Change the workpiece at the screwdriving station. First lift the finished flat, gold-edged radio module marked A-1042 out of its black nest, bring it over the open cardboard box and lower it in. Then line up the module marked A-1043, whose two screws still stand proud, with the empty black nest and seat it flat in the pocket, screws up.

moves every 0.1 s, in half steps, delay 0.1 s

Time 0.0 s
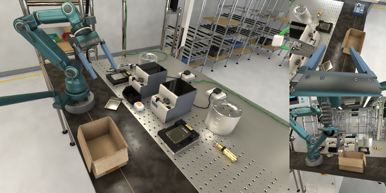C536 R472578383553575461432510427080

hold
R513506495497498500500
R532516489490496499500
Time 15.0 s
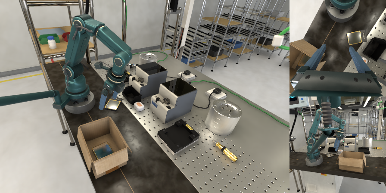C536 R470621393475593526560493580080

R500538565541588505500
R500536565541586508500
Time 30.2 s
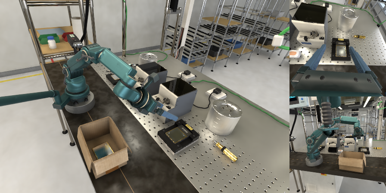C536 R534608367570563535551491414080

hold
hold
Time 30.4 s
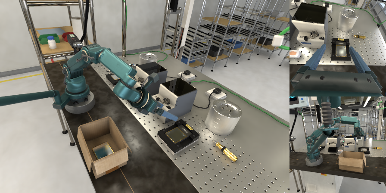C536 R534608367570563535551491414080

hold
hold
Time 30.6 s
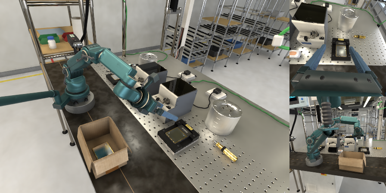C536 R534608368570563535551491414080

done
